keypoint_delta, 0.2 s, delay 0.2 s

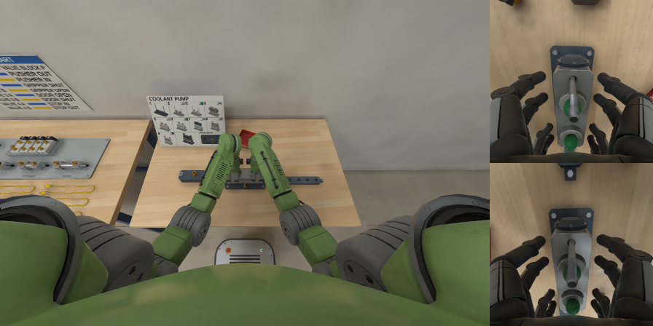R 58 753 373, 0 100 0, 1 0 -100, 73, tips 19 -45 146, 18 45 146, -18 45 147, -18 -45 147. L -56 750 371, 0 100 0, 0 0 100, 74, tips 19 45 147, 18 -45 147, -18 -45 147, -18 45 147. Base. Head 0 60. Camera 853, 0 87 50, 100 0 0

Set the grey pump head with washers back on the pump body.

R512467500501500504501500495t500500500i500501500m500500500r500500500 L461458502501501505501501496t500501500i500499500m500499500r500501500 B500500500 E500500
